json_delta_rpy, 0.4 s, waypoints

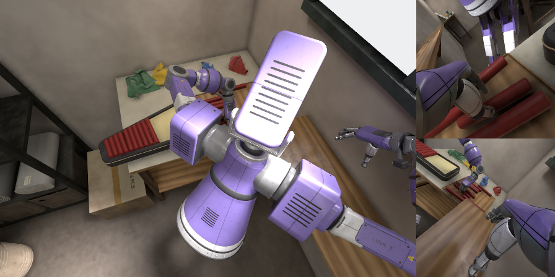R 330 -270 372, 0 0 -100, 47 88 0, 96, tips 15 -12 123, 21 106 124, 4 106 125, -13 107 122. L 380 250 39, 1 0 -100, 63 77 1, 18, tips 15 -23 125, 15 -70 126, 6 -44 74, -10 -40 66. Base. Camera -229 -63 1006, 41 30 -86, 60 -80 0

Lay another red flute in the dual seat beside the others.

{"right": {"position": {"x": 0.1, "y": 0.0, "z": 0.0}}, "left": {"position": {"x": 1.3, "y": 3.6, "z": -11.4}, "rotation": {"roll": -0.3, "pitch": 0.4, "yaw": 0.0}, "thumb": {"thumb_x": 0.2, "thumb_y": -0.6, "thumb_z": 0.3}, "index": {"index_x": -0.1, "index_y": 0.7, "index_z": -0.1}, "middle": {"middle_x": 0.0, "middle_y": -0.1, "middle_z": 0.2}, "ring": {"ring_x": 0.0, "ring_y": 0.0, "ring_z": 0.1}}, "base": {"forward": -0.3, "left": 0.0, "turn_left": 0.0}}
